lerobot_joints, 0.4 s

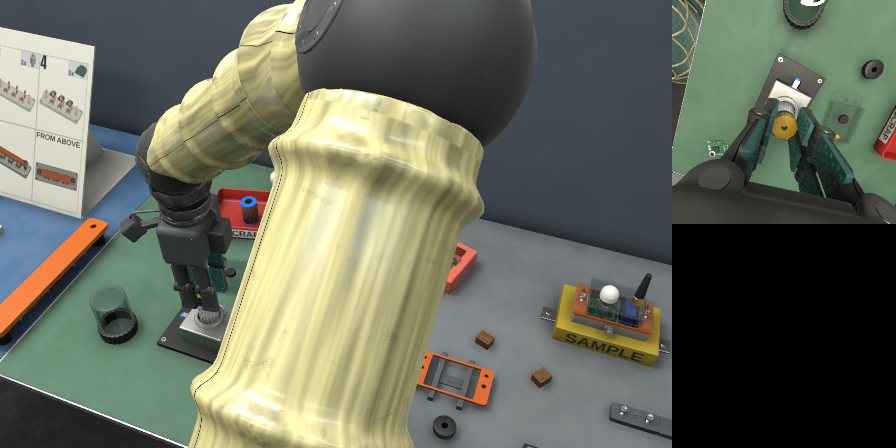R joints 134 15 32 103 -45 -49 142, 734 -80 927, 1 1 -100, 100 -8 0, 24. Torso joints 574. Camera 156 -339 1613, 72 9 -68, 12 -99 -1
{"j1.pos": 134.3, "j2.pos": 15.4, "j3.pos": 31.5, "j4.pos": 103.3, "j5.pos": -44.7, "j6.pos": -48.6, "j7.pos": 141.5, "grip.pos": 22, "t1.pos": 574.4}

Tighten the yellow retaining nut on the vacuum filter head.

{"j1.pos": 134.6, "j2.pos": 14.8, "j3.pos": 30.9, "j4.pos": 103.3, "j5.pos": -43.8, "j6.pos": -48.2, "j7.pos": 143.5, "grip.pos": 0, "t1.pos": 574.3}
